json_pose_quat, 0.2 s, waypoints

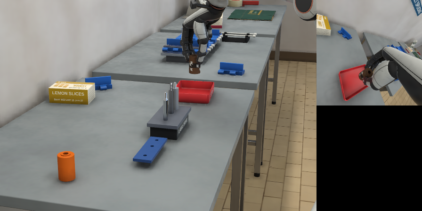R 724 -433 996, 1 0 -100, 84 -54 1, 30, tips 21 39 177, 34 91 179, 9 91 178, -14 61 80, -31 59 72. Base. Camera -4 1235 1404, 44 -84 -31, -89 -46 0
{"arm": {"position": [0.724, -0.433, 0.996], "rotation": [0.003, 0.877, 0.480, 0.002], "gripper": 0.030, "thumb": [0.021, 0.039, 0.177], "index": [0.034, 0.091, 0.179], "middle": [0.009, 0.091, 0.178], "ring": [-0.014, 0.061, 0.080], "little": [-0.031, 0.059, 0.072]}, "base": [0.000, 0.000, 0.000]}

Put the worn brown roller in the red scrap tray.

{"arm": {"position": [0.724, -0.433, 0.968], "gripper": 0.016, "thumb": [0.023, 0.067, 0.168], "index": [0.031, 0.075, 0.174], "middle": [0.008, 0.079, 0.173], "ring": [-0.015, 0.061, 0.080], "little": [-0.030, 0.059, 0.073]}}
